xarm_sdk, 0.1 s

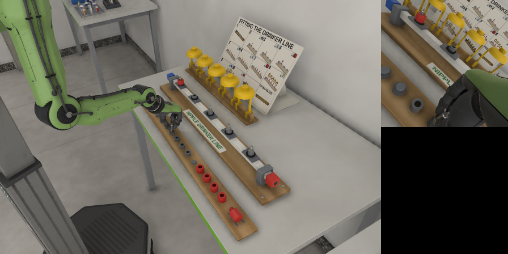R 393 -221 51, 0 0 -100, 99 -15 0, 4, tips 15 37 124, 24 56 125, 6 56 126, -10 40 60. Base. Camera -214 -915 786, 55 54 -63, 66 -75 -7
arm.set_servo_cartesian([392.7, -220.5, 51.1, -179.8, 0.0, 81.7])
arm.set_gripper_position(33)
arm.move_thumb(15.3, 37.2, 124.2)
arm.move_index(23.8, 55.9, 125.4)
arm.move_middle(5.8, 55.8, 126.4)
arm.move_ring(-9.9, 40.3, 60.4)
base.move(0.0, 0.0, 0.0)

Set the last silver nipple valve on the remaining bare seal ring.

arm.set_servo_cartesian([396.8, -220.0, 79.0, -179.8, 0.0, 81.2])
arm.set_gripper_position(0)
arm.move_thumb(16.0, 45.9, 121.6)
arm.move_index(22.8, 51.1, 123.4)
arm.move_middle(5.6, 48.4, 122.6)
arm.move_ring(-9.9, 41.3, 57.4)
